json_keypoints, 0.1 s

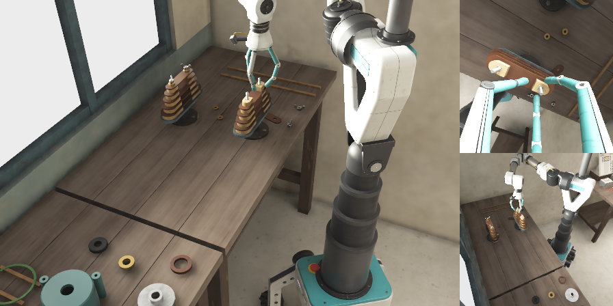R 221 -417 169, 0 -3 -100, -62 -78 2, 42, tips 0 -27 199, 24 13 199, -24 14 199. Base. Camera 546 1008 1051, -12 -77 -63, -98 17 -3
{"arm": {"points": [220.8, -414.4, 288.7, 240.5, -393.3, 168.2, 201.9, -441.6, 169.3], "thumb": [0.0, -27.0, 199.4], "index": [24.0, 13.4, 199.0], "middle": [-23.5, 14.1, 199.1]}, "base": [0.0, 0.0, 0.000]}

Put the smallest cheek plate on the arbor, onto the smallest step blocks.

{"arm": {"points": [221.8, -441.0, 319.3, 247.6, -418.3, 199.5, 204.5, -469.8, 199.3], "thumb": [0.0, -30.0, 199.4], "index": [26.0, 15.4, 199.0], "middle": [-26.6, 15.1, 199.1]}}
